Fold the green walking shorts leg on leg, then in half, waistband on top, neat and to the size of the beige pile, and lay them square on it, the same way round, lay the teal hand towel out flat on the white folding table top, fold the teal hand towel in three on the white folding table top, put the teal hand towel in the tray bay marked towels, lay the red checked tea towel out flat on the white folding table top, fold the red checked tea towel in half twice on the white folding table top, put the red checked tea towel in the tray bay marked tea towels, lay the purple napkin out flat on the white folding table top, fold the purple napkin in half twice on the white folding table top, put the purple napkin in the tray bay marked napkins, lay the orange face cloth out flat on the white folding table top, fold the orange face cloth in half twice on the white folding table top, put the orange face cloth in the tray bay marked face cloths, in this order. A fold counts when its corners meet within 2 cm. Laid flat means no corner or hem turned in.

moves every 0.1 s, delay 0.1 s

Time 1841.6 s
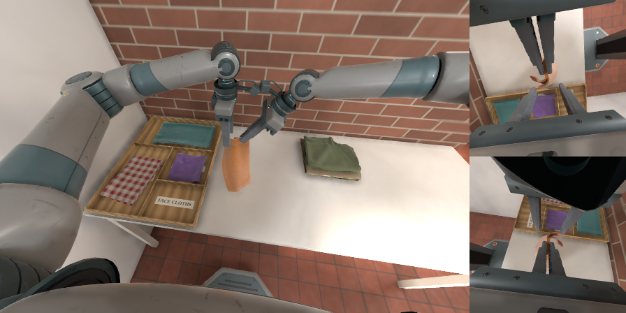C551 R504611360442581508514500599006e615534314 L491612363500600500486500401060e410559344 E508550

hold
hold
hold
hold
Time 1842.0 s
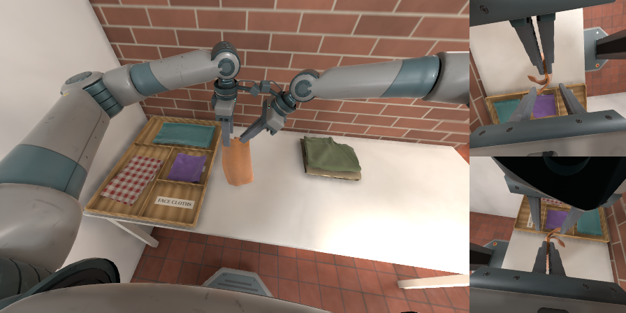C551 R504611360442581508514500599006e615534314 L491612363500600500486500401060e410559344 E508550

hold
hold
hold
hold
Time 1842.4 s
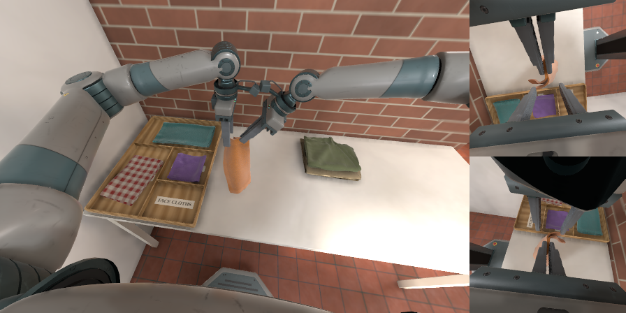C551 R504611360442581508514500599006e615534314 L491612363500600500486500401060e410559344 E508550

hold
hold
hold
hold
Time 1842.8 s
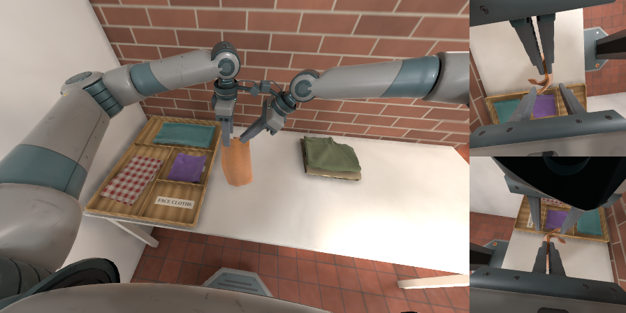C551 R504611360442581508514500599006e615534314 L491612363500600500486500401060e410559344 E508550

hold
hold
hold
L503497498500500496503
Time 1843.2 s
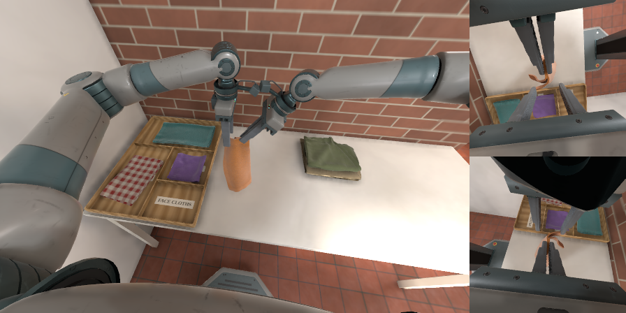C551 R504611360442581508514500599006e615534314 L491612363500600500486500401060e410559344 E508550

L506496497499500492493
L510495496498500486500
L514496495498500483493
L517498495498500482500
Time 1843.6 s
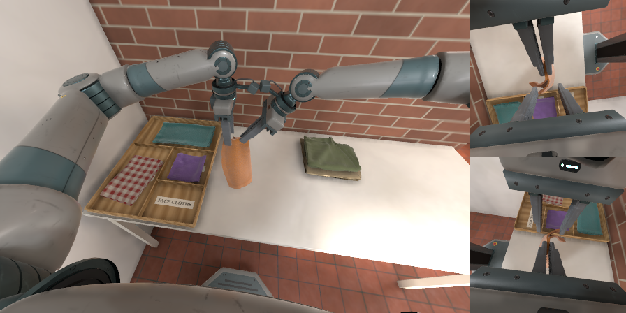C551 R504611360442581508514500599006e614534314 L493611362509600499486500401045e406561343 E508550

L517501496498500485497
L513506496498500489500
L507510497499500494494
L502511497
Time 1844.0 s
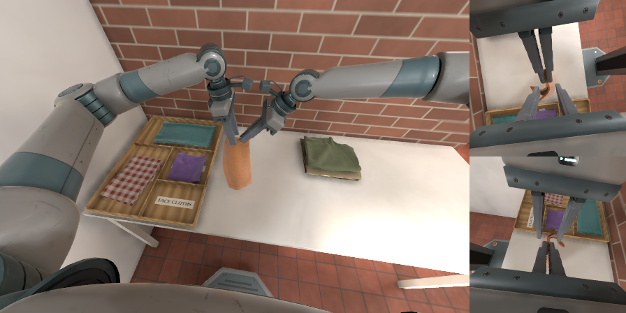C551 R504611360442581508514500599006e615534314 L498612361523597497486500401043e403565341 E508550

L498511499500500499491
L494509499
L490508500500500500492
L488505501e490501496
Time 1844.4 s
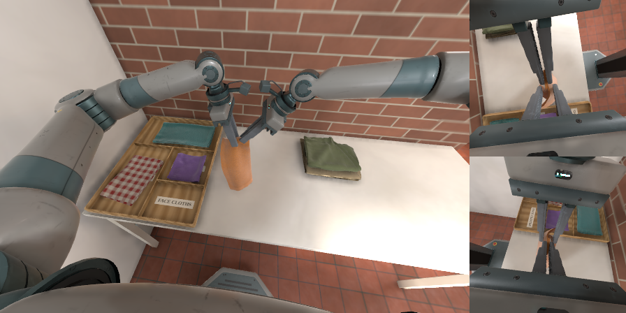C551 R504611360442581508514500599006e615534314 L498616361526597496486500401019e400569340 E508550

L487503501500500500496
L488502501
L490501501
hold
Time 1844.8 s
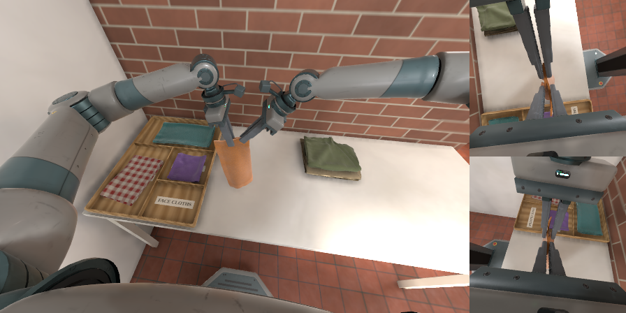C551 R504611360442581508514500599006e615534314 L494617362526597496486500401016e397569339 E508550

hold
hold
hold
hold
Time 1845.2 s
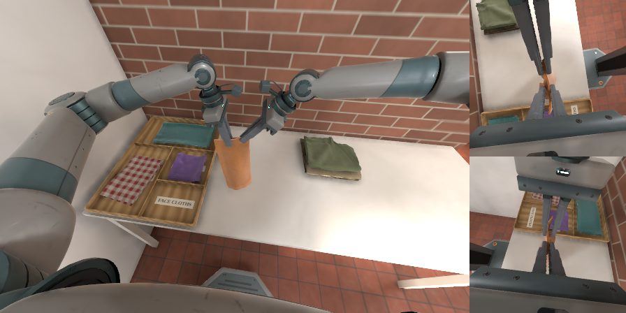C551 R504611360442581508514500599006e615534314 L493617362526597496486500401016e396569338 E508550

hold
hold
hold
hold
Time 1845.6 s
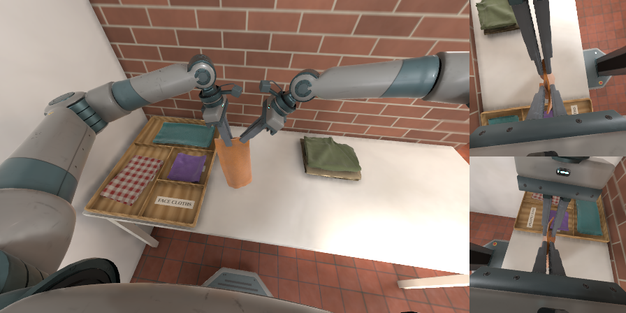C551 R504611360442581508514500599006e615534314 L493617362526597496486500401016e396569338 E508550

hold
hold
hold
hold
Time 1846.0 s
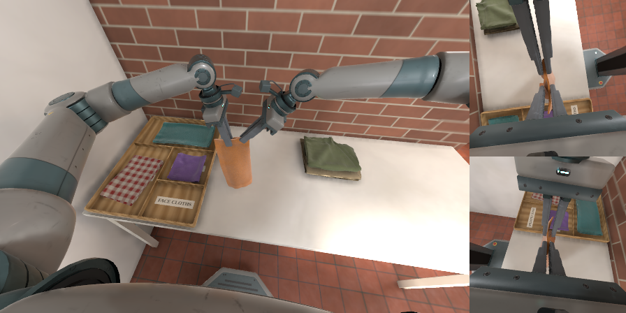C551 R504611360442581508514500599006e615534314 L493617362526597496486500401016e396569338 E508550

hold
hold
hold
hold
